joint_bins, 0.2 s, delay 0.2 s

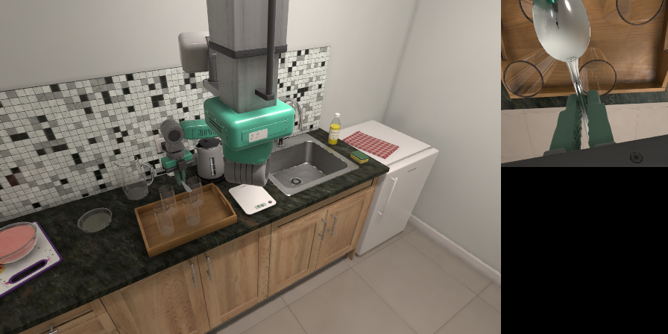R joints 43 81 -87 131 85 -98 78, 334 130 1165, 1 0 -100, 17 -98 0, 9. Torso joints 324. Base. Camera -575 315 1837, 72 -40 -57, -49 -87 -1

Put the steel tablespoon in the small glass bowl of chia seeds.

128 128 128 128 128 128 128 14 128 128 175 128
